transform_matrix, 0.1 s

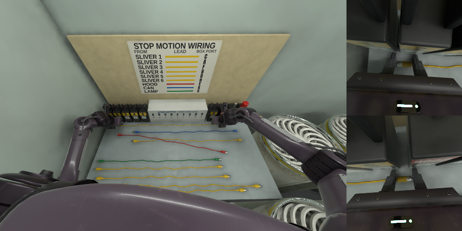R 631 -197 17, 47 9 -88, 19 -98 0, 36. L 504 460 18, 46 9 -88, 19 -98 0, 36. Base. Head 10 52. Camera 130 14 679, 60 11 -79, 17 -98 0
right matrix: 0.863 0.194 0.466 0.631 0.171 -0.981 0.091 -0.197 0.475 0.001 -0.880 0.017; gripper: 0.036
left matrix: 0.865 0.191 0.463 0.504 0.169 -0.982 0.089 0.460 0.471 0.002 -0.882 0.018; gripper: 0.036
base: 0.000 0.000 0.000
head: 0.175 0.906

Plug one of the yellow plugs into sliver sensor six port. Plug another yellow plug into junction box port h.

right matrix: 0.864 0.193 0.465 0.627 0.171 -0.981 0.090 -0.198 0.474 0.002 -0.881 0.017
left matrix: 0.865 0.191 0.463 0.499 0.169 -0.982 0.089 0.458 0.472 0.002 -0.882 0.018
